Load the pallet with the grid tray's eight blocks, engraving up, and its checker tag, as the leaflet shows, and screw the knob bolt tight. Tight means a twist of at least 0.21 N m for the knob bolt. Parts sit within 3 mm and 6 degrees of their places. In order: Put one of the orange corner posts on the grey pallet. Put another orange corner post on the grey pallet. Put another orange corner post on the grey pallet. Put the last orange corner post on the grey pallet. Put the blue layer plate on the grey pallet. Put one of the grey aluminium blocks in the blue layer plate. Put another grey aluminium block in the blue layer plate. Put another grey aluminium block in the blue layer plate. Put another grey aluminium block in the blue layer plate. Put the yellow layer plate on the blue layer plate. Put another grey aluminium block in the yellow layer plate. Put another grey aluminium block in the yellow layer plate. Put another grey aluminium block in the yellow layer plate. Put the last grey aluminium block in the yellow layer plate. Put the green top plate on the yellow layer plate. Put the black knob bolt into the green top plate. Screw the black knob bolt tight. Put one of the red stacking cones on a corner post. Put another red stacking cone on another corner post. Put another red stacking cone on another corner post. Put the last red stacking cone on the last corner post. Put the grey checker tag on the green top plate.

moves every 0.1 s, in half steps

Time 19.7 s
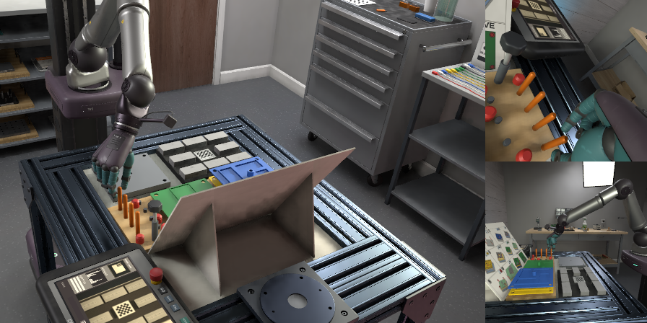C532 R445684493500600499461499408014t515526624i515567626m506544574r490540566l479539560e435591597

hold
Rt500506500i500494500
hold
Rt500506500i500494500
Rt501505500i501493500
Rt500505500i501494500
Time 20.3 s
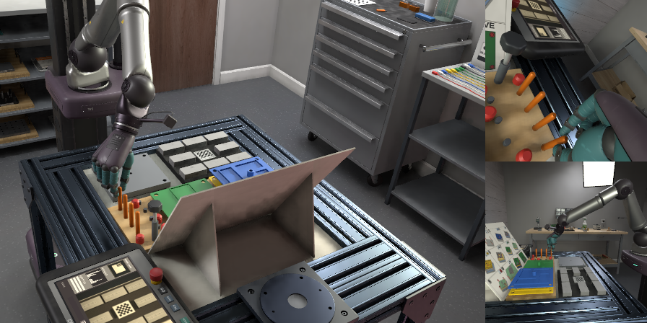C532 R445684493500600499461499408003t515533625i516559626m506544574r490540566l479539560e435591597

Rt500505500i501493500
Rt500505500i501493500
Rt501505498i501493497m500500499
Rt501511496i502488495m500500497r500500497l500500498
Rt502518493i503483492
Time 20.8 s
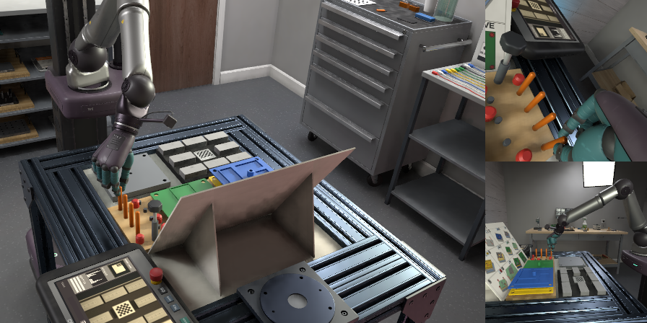C532 R445684493500600499461499408000t515535624i516555626m506544573r490540565l479539559e435591597

Rm500500497r500500497l501500497
R498498502t503518493i503483493m500500497r500500497l501501497
Rm500500497r500500497
Rm500500497r500500497l500500498
Rt503517494m500500497r500500497l500500498
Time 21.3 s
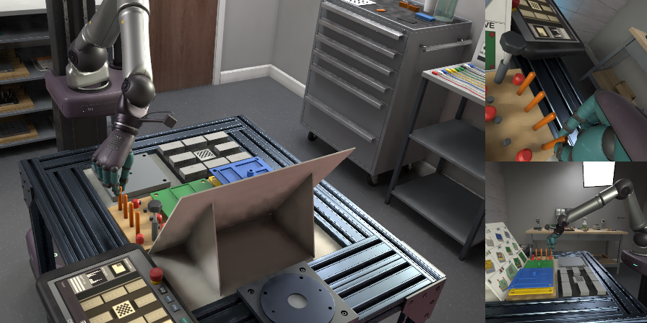C532 R445684493500600499461499408000t515536624i516555626m506544569r490540561l479540555e435591597

hold
Rm500500497r500501497l500501498
hold
R500496502m500500497l500501498
R499494504
R499488504t503518494m500501498r500501499
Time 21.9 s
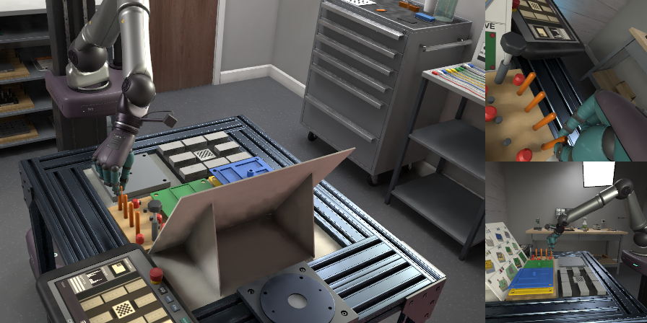C532 R445684493500600499461499408000t515536624i516555626m506544564r490541557l478541552e435591597

R497484504
R498478502
R498474502r499501499l500501499
R498468502
R499466506
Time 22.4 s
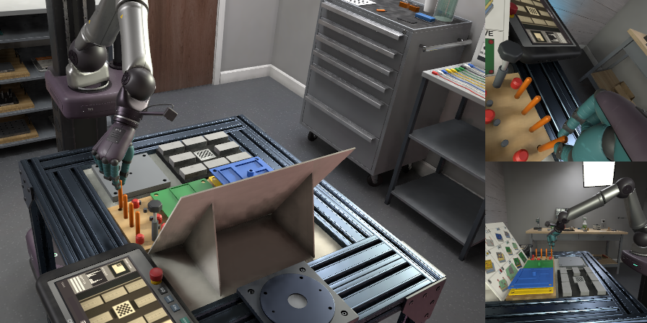C532 R445680493500600499461499408000t515536624i516555626m506545563r490542556l478542551e434589598

R500466516500496500500
R502470529500494500500
R504476545500488500500
R508484560500484500500
R507492576500480500500
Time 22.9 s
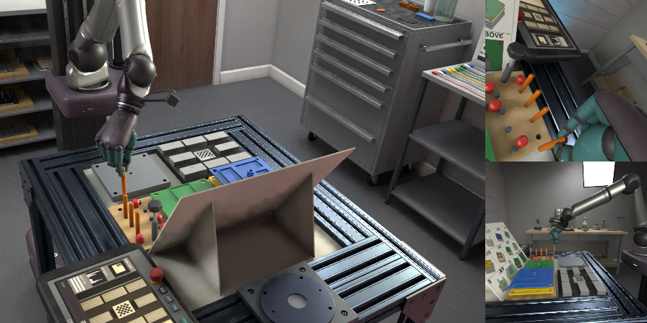C532 R446674501500600499467499406000t515536624i516555626m506545563r490542556l478542551e431585604

R508496588502478500500
R505498596502476500500
R504498598502476500500
R502498599500476500500
R502498597500476500500
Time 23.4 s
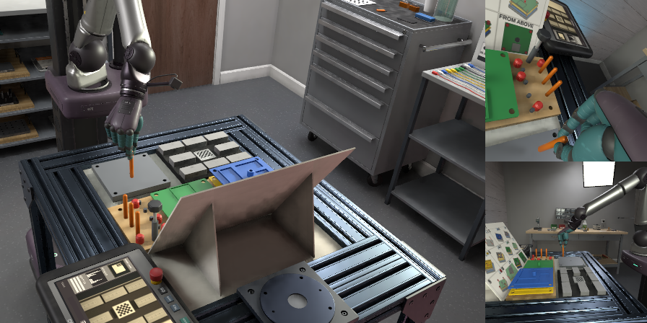C532 R447674520500600499483499401000t515536624i516555626m506545563r490542556l478542551e423577617

R502500597500476500500
R502500597502476500500
R506500600502474500500
R508498598502476500500
R507498594500476500500
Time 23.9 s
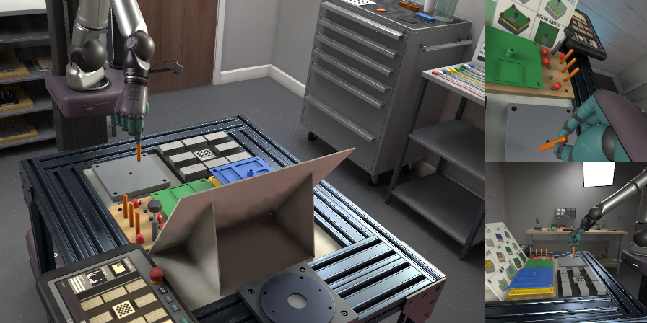C532 R449674539500600500500500400000t515536624i516555626m506545563r490542556l478542551e410572628

R506500586500480498500
R504506573502484498500
R504512559502490500500
R500516544502494500500t504518493r500501500
R497518534
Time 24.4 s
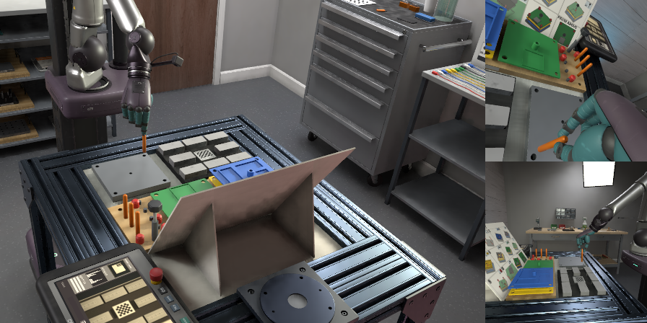C532 R450676552500600500509500400000t515536624i516555626m506545563r490543556l478542551e400570633

R495514521
R496510516
hold
R497502504
hold
hold
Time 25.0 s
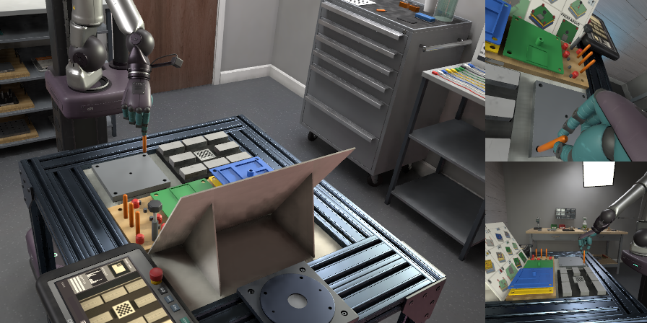C532 R450677555500600500509500400000t516536624i516555626m506545563r490543556l478542551e399570633

R498500500498500500500
hold
R500504502496500499500
R498506502496500499500
R498508502494500501500
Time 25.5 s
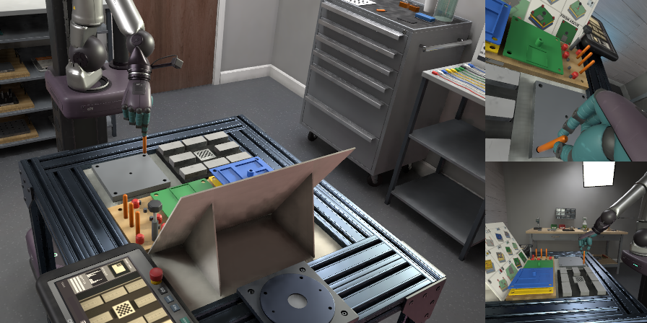C532 R450678555500600498509498400000t516536624i516555626m506545563r490543556l478542551e399570633

R498508502
R498506502496500501500
R498504502496500499500
hold
hold
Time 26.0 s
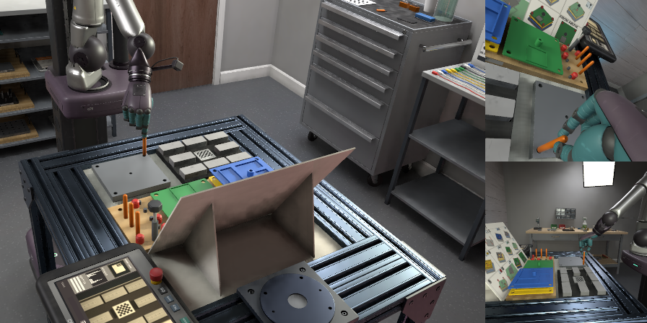C532 R450679555500600496509496401000t516536624i516555626m506545563r490543556l478542551e400570633

R496500499
R496500499500500500500
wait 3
R500500500
R500502500
R500504502
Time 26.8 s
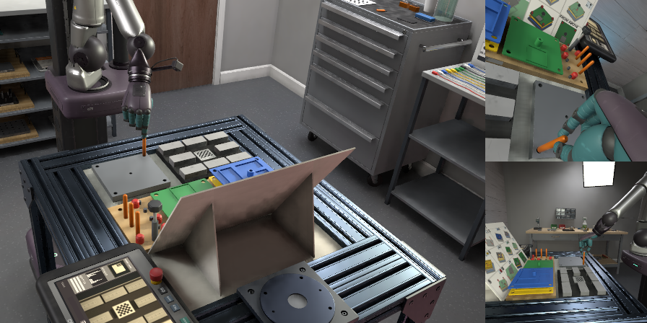C532 R450680555499600495509495401000t516536624i516555626m506545563r490543556l478542551e400570633

R498506502
R498506502
R498506500
R498506500
R498508500
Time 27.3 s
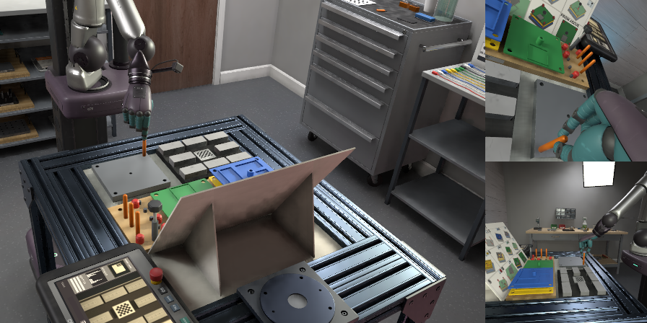C532 R450681555499600495510495401000t516536624i516555626m506545563r490543556l478542551e402570633

R496508499
R496506499
R498506500
hold
hold
